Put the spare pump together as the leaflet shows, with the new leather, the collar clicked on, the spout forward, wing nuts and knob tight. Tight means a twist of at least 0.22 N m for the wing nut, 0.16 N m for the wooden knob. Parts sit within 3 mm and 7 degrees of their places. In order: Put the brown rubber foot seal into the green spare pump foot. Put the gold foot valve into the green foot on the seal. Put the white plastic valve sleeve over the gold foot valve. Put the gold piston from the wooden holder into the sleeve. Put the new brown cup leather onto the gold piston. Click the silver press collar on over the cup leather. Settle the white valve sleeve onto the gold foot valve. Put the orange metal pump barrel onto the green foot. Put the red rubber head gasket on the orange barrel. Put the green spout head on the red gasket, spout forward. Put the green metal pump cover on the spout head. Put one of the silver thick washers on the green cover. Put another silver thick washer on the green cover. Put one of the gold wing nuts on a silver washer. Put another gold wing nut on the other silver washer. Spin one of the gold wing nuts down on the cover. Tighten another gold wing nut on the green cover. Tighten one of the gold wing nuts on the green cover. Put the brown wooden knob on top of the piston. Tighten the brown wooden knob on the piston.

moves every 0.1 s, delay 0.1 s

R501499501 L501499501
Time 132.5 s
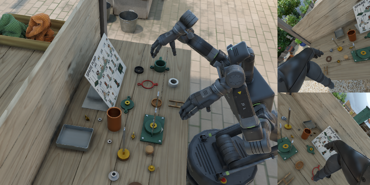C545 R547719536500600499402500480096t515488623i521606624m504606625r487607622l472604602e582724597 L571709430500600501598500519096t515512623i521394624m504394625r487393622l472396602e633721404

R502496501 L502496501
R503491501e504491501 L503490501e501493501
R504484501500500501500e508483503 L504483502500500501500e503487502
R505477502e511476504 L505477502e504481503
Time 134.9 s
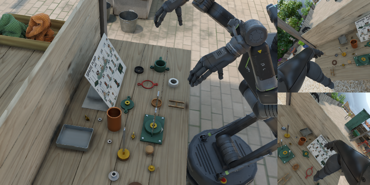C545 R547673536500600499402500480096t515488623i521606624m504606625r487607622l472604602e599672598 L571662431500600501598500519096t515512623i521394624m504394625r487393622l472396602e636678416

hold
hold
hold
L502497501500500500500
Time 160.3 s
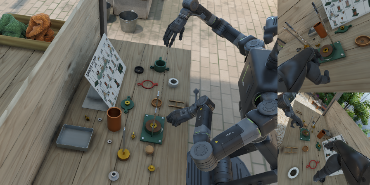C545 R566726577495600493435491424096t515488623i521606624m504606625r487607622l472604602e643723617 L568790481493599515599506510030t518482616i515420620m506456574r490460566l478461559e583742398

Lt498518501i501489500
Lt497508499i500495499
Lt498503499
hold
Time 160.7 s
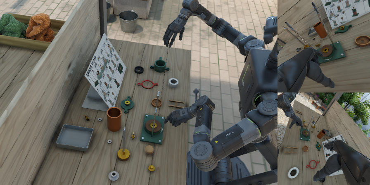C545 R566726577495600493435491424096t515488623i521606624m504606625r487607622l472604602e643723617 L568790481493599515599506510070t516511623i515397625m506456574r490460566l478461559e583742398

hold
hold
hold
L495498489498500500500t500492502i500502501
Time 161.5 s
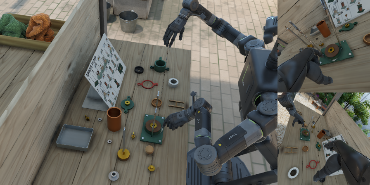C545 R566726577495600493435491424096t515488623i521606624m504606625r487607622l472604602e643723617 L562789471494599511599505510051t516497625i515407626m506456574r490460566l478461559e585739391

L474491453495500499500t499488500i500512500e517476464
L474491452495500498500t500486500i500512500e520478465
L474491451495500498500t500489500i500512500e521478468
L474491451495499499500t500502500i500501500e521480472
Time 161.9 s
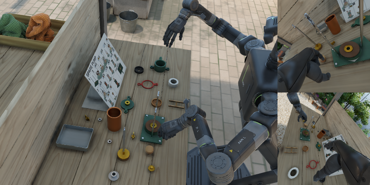C545 R566726577495600493435491424096t515488623i521606624m504606625r487607622l472604602e643723617 L552786452497600504599503510029t515482625i515422625m506456574r490460566l478461559e591729377

L474492451495499499500t501493499i501509499m500500499r500500499e521482474
L474491451495500499500t500501500i500503500m500500501r500500501
L474493451495500498500t500496500i500505500m500500501
L476501454495500498500t500493499i500507499m500500499r500499500
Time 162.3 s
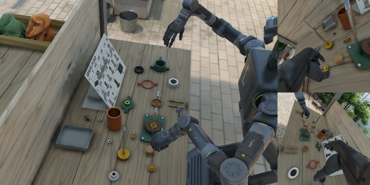C545 R566726577495600493435491424096t515488623i521606624m504606625r487607622l472604602e643723617 L540783430500600496599501510022t515479624i516428625m506457575r490460566l478461559e602720365

L479513460495500498500t501479495i502519495m500500497r500500497l501499498
L488524478496500499500t500498500i500502500m499500500r500500499l501500500
L498529495t500506501i499493501m500500501r500500501
L503520504l500500502
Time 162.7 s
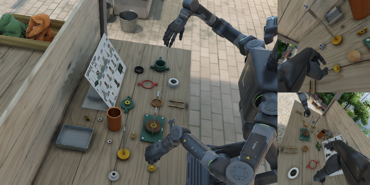C545 R566726576495600493435491424096t515488623i521606624m504606625r487607622l472604602e643723617 L535789419502600491599499510007t515469623i516438624m506457573r490460565l479461558e604721363

Li499495501l500500501
hold
L501499500
hold
L500504500
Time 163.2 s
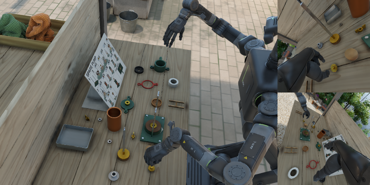C545 R566726577495600493435491424096t515488623i521606624m504606625r487607622l472604602e643723617 L535793420502600491599499510019t515476624i515430625m506456574r490460566l479461560e603723364

L500512501e497503503
L500520501e496505504
L500522500e496507505
L500521500
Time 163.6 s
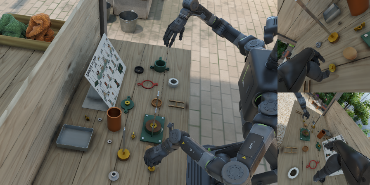C545 R566726577495600493435491424096t515488623i521606624m504606625r487607622l472604602e643723617 L535797420502600491599499510019t515476624i515430625m506456574r490460566l479461560e602724365

L500517500
L501512500
hold
hold
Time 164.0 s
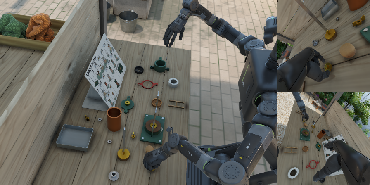C545 R566726577495600493435491424096t515488623i521606624m504606625r487607622l472604602e643723617 L535805420502600490599499510019t515476624i515430625m506456574r490460566l479461560e601727367

hold
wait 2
Lt500496500i500505500
hold
Lt500496500i500506500
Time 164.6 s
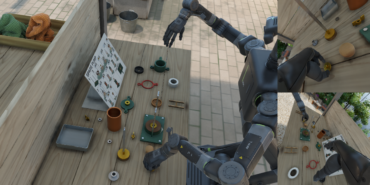C545 R566726577495600493435491424096t515488623i521606624m504606625r487607622l472604602e643723617 L535805420502600491599499510016t515475624i515432626m506456574r490460566l479461560e601727367

Lt499497500i500506500
Lt499497500i500506500
Lt500497500i501506500
Lt500497500i501506500
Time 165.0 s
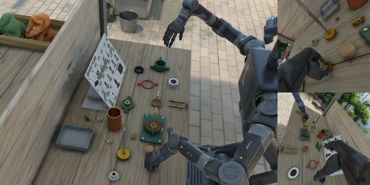C545 R566726577495600493435491424096t515488623i521606624m504606625r487607622l472604602e643723617 L535805420502600491599499510008t515471624i515439626m506456574r490460566l479461560e601727367

Lt500497500
Lt500496500i500500499
Lt500498500i500504499
Lt501493498i502510497m500500498r500500498l500500498
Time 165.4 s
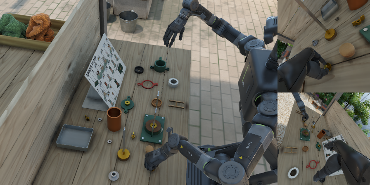C545 R566726577495600493435491424096t515488623i521606624m504606625r487607622l472604602e643723617 L535805420502600491599499510004t515468624i516442626m506456574r490460566l479461560e601727367

Lt502488496i503517494m500500497r500500497
Lt502486495i503517494m500500497r500500497l501500497
Lt501484495m500500497r500500497
Lm500500497r500500497l501499497
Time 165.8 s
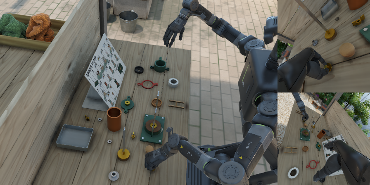C545 R566726577495600493435491424096t515488623i521606624m504606625r487607622l472604602e643723617 L535805420502600491599499510003t515468624i517445626m506456571r490460563l479461557e601727367

Lm500500497r500500497
Lt503485495m500500497r500500497l500500498
Lm500500497r500500497l500500498
hold
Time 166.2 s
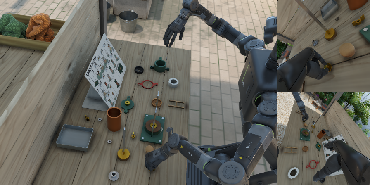C545 R566726577495600493435491424096t515488623i521606624m504606625r487607622l472604602e643723617 L535805420502600491599499510002t515467624i517445626m506456566r490460559l479460554e601727367

L500498499m500500497r500499498l500499498
L499491498
L499481497
L501468502500502501500m500499499r499499499l500499499
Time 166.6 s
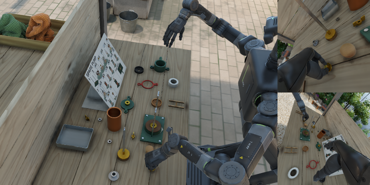C545 R566726577495600493435491424096t515488623i521606624m504606625r487607622l472604602e643723617 L535803420502600491599499510002t515467624i517444626m506456564r490459558l479460552e602727366

L505463508500505500500
L510470517500506500500
L515484522500506500500r500499499
L518492526500506500500e494498504
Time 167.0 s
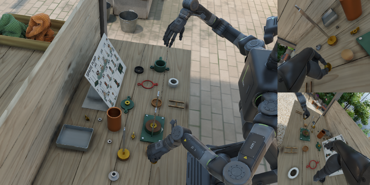C545 R566726577495600493435491424096t515488623i521606624m504606625r487607622l472604602e643723617 L538791425500600491600500503003t515467624i517444626m506455563r490458557l478459551e602723365

L518493527500507500500
L521492535500508500500
L526491544500510499500
L528491548500511499500
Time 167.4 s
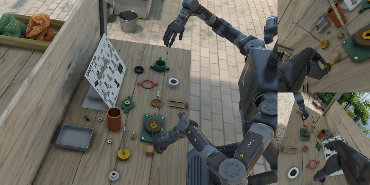C545 R566726577495600493435491424096t515488623i521606624m504606625r487607622l472604602e643723617 L545788437499600491600500493003t515467624i517444626m506455563r490458556l478459551e600723367

L528491548500511500500e478506523
L528491548500511500500e476505527
L528490547500511500500e475504530
L525492540501509500500
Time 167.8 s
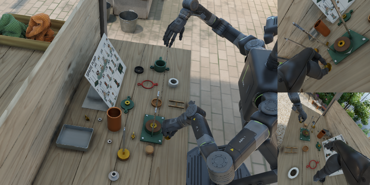C545 R566726577495600493435491424096t515488623i521606624m504606625r487607622l472604602e643723617 L556785457498600490598500478003t515467624i517444626m506455563r490458556l478459551e591726376

L521494532501507500500
L519495527500506499500
L516496528500507499500
L500502533500508500500
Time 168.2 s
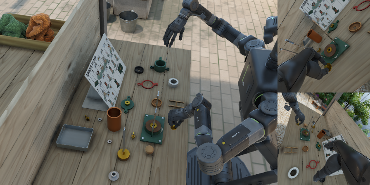C545 R566726577495600493435491424096t515488623i521606624m504606625r487607622l472604602e643723617 L564783471498600491595499468003t515467624i517444626m506455563r490458556l478459551e584728386

L481509535500508500500t504485495e486503528
L465514522500506500500e492500516
L459514504e499499502
L459513496e501501499
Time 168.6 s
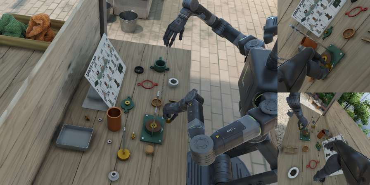C545 R566726577495600493435491424096t515488623i521606624m504606625r487607622l472604602e643723617 L556787482497599490591499459003t517467624i517444626m506455563r490458556l478459551e578730397

L463512498e499502503
L470512503e497503507
L478511504e498504507
L488506502e499503504
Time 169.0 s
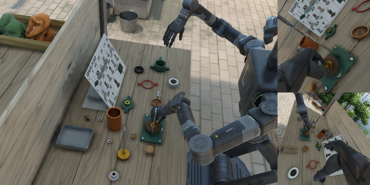C545 R566726577495600493435491424096t515488623i521606624m504606625r487607622l472604602e643723617 L542792482497600491591499459003t517467624i517444626m506455563r490458556l478459551e578730398

Le500501501
hold
hold
hold
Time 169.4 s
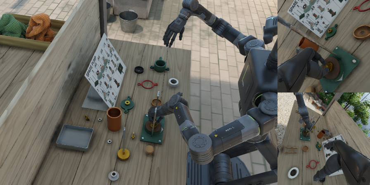C545 R566726577495600493435491424096t515488623i521606624m504606625r487607622l472604602e643723617 L540793482497600491591499459003t517467624i517444626m506455563r490458556l478459551e578731399

L500500499502500501500t501485495
L499500498503500501500
L499500498504500501500
L498499498505500502500
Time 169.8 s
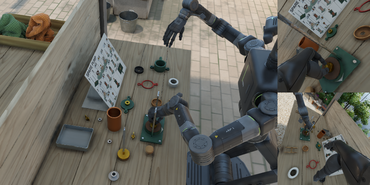C545 R566726577495600493435491424096t515488623i521606624m504606625r487607622l472604602e643723617 L539794482496600494591501459003t516467624i517444626m506455563r490458556l478459551e578732398

L499499498504500502500
L499499498504500501500
hold
hold
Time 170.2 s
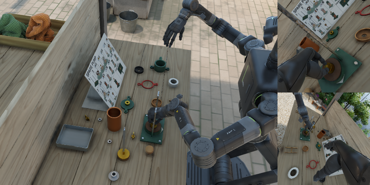C545 R566726577495600493435491424096t515488623i521606624m504606625r487607622l472604602e643723617 L538794482494600499591505459003t516467624i517444626m506455563r490458556l478459551e580733396

hold
L501499499
L501500499501500500500
L502501499502500500500
L501501498502500500500
L501502499502500500500
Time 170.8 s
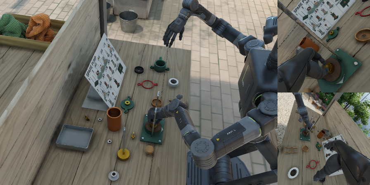C545 R566726577495600493435491424096t515488623i521606624m504606625r487607622l472604602e643723617 L538794482494600501591506459003t516467624i517444626m506455563r490458556l478459551e580733395

L501503499502500499500
L501504498502500499500
L500504498
L501504498
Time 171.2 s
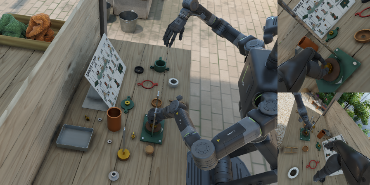C545 R566726577495600493435491424096t515488623i521606624m504606625r487607622l472604602e643723617 L539796482495600503591506459003t516467624i517444626m506455563r490458556l478459551e581734394

L501504498
hold
L500502499
hold
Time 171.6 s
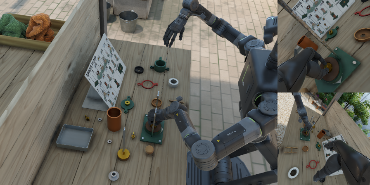C545 R566726577495600493435491424096t515488623i521606624m504606625r487607622l472604602e643723617 L539797482495600503591506459003t516467624i517444626m506455563r490458556l478459551e581735395

hold
Lt501493498i501508497
Lt500501500i500501500
Li500499500
Lt500501500i500498500
Lt500502500i500498500
Lt500503500i500497500
Lt500509500i499490499m500502503r500500503l500500502
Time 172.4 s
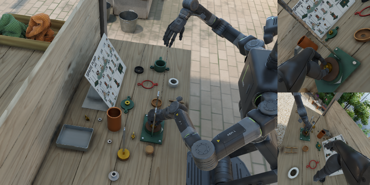C545 R566726577495600493435491424096t515488623i521606624m504606625r487607622l472604602e643723617 L539797482495600503591506459006t515469624i517442626m506455563r490458556l478459551e581735395

Lm500503505r500501504l500501503
Lt500504501i499494500m500501507r500503504l501502506
Lt500499500i499498500m500500506r500501505
L500496499t500496500i499500500m500499506r500501505l500500503
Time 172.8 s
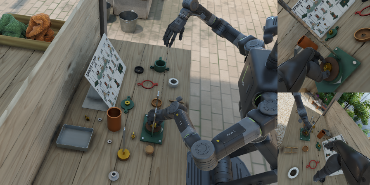C545 R566726577495600493435491424096t515488623i521606624m504606625r487607622l472604602e643723617 L539798482495600503591506459017t515477624i516432626m507458569r490460561l479460556e581735395

L500491499r500499503l500500502
L499482499r500500502l500500502
L497475499r500500502e496485498
L506475498
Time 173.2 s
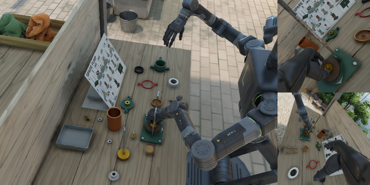C545 R566726577495600493435491424096t515488623i521606624m504606625r487607622l472604602e643723617 L538793483495600503591506459014t515474624i515433625m507457574r490460565l479460559e580732394

L523484495
L537491493
L541492492
L538490493e505498490
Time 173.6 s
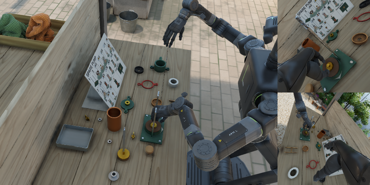C545 R566726577495600493435491424096t515488623i521606624m504606625r487607622l472604602e643723617 L548787481495600503591506460014t515474624i515433625m507457574r490460566l479460559e583731390

L533490493
L524491495500500500500
L513496497
hold
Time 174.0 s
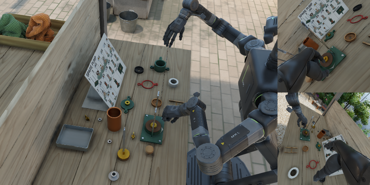C545 R566726577495600493435491424096t515488623i521606624m504606625r487607622l472604602e643723617 L559784479494600504591507460014t515474624i515433625m507457574r490460566l479460559e584731387

hold
hold
hold
Rm500499500
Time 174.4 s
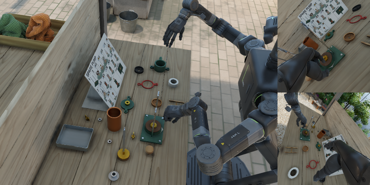C545 R566726577495600493435491424096t515488623i521606624m504606625r487607622l472604602e643723617 L560784479495600504591506460014t515474624i515433625m507457574r490460566l479460559e584731387

Ri498500500m500485500r500492501l500498501
Ri496500500m500453485r500462496l502480507
Ri495500500m501445465r502437471l505449498
Rm502460454r502448450l507439471
Ri498500500m502483465r502475452l505460452
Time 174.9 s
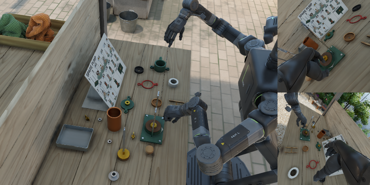C545 R566726577495600493435491424080t515488623i517606624m504560610r487565615l474579609e643723617 L560784479495600504591506460014t515474624i515433625m507457574r490460566l479460559e584731387

Rr501496474l502487464
Rl500500483
hold
R501501499500502500500t500505501i500496501r500500499l500501497 L500495495500502500500
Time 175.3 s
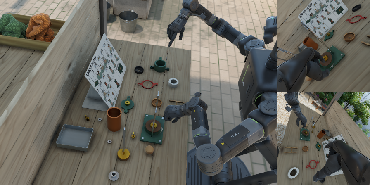C545 R566726577495600493435491424072t515488623i515605624m506543575r490540568l478538563e643723617 L560784479495600504591506460014t515474624i515433625m507457574r490460566l479460559e584731387

R502506499501506500500 L500488489500505500500
R504513499502511500500t500505501i500496501 L498479481500509500500
R506521498502515500500t500504501i500495501r500500499l501500500 L496470475501511500500
R507529499502518500500t500510502i500489502m500500498r500500498l501500499 L494464470501513501500
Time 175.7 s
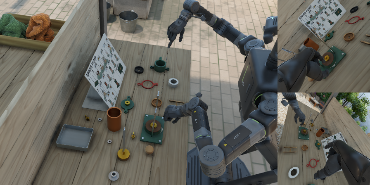C545 R566729577495600494429492430065t515493624i515601625m506543575r490540567l478539560e646723618 L559780475495600504588506454014t515474624i515433625m507457574r490460566l479460559e586727382

R507535499502519500500t500503501i500496501m500500499r500500499l501500500 L494461468500514501500
R507539499502520499500t500508501i500493501m500500498r500501498l500500499 L492459466500514500500
R508542498502520499500t500497499i500504499m500500501r500500501l500500501 L490458466501513500500
R508543499503519500500t500501500i500499500r500500501l500499500 L487459467501513500500
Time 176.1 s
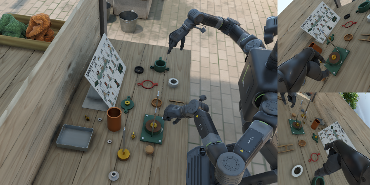C545 R569743577494600499413495451054t515499626i515593627m506543573r490540565l479539559e658722620 L557765462495600505578507438014t515474624i515433625m507457574r490460566l479460559e597715368

R509545499503519500500t500506500i500493500m500500498r500500498l500500498 L486460467500514500500
R509545500502520499500t500497499i500503499m500501500r500500501l501500500 L485460468500514500500
R508545500502520498500r500500501l500500501 L485460468500514500500
R507545500502520498500m500500502 L486461467500513500500e512489493
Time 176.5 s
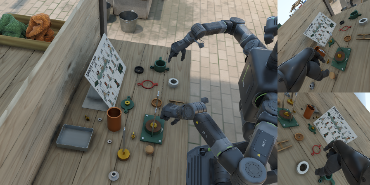C545 R573761577496600503403497476049t515503626i515590626m506543572r490540565l479539558e665721621 L551748449495600506565508425014t515474624i515433625m507457574r490460566l478460559e607709360

R506545499502520499500 L485462465500513500500
R505543499502519499500 L486466466500513500500
R503540499502517499500 L489471468500512499500
R501536500501513499500 L492477472500511499500
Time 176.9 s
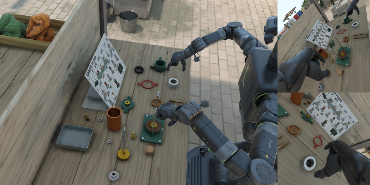C545 R576782577500600507400499506059t515496624i515597625m506543574r490540566l478539560e663732618 L545732434496600508549508413014t515474624i515433625m507457574r490460566l478460559e611705357

R501531500 L494482478500509500500
R501522500 L496488486500506500500
R501510500 L499494493
hold
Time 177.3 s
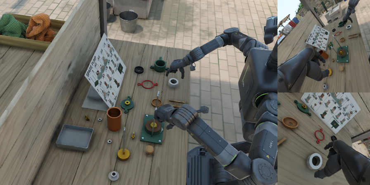C545 R576792576501600507401500515059t515496624i515597625m506543574r490540566l478539560e663737616 L543726426498600508539509408014t515474624i515433625m507457574r490460566l478460559e611704358

L500500500
hold
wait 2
R499499501 L500500501
hold
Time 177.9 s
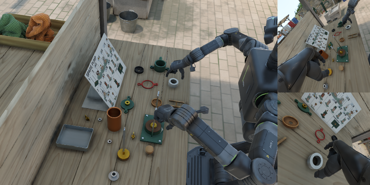C545 R576793576501600507401500515059t515496624i515597625m506543574r490540566l478539560e663737616 L543725425498600508539508408014t515474624i515433625m507457574r490460566l478460559e611704358

R499500501500501500500
hold
hold
hold
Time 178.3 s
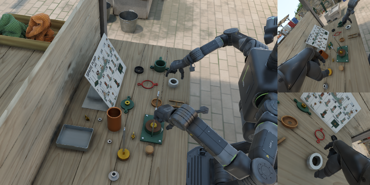C545 R576793577501600507401500515059t515496624i515597625m506543574r490540566l478539560e662738616 L543726425498600508539508408014t515474624i515433625m507457574r490460566l478460559e611704358

R500508501
R500517502500499500500
R501523502
R501524502
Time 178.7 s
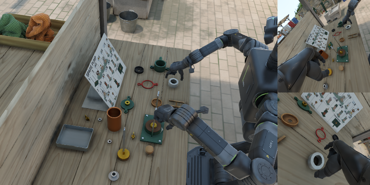C545 R576797577501600507401500515059t515496624i515597625m506543574r490540566l478539560e663739616 L543726425498600508539508408014t515474624i515433625m507457574r490460566l478460559e611704358

R501522501e499507497
R500517500
R500509499
hold
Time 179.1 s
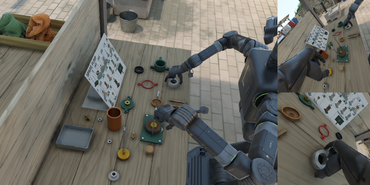C545 R576806577501600507401500515059t515496624i515597625m506543574r490540566l478539560e663742615 L543726425498600508539508408014t515474624i515433625m507457574r490460566l478460559e611705358

hold
hold
Rt500505500i500494500
hold
Rt500505500i500494500
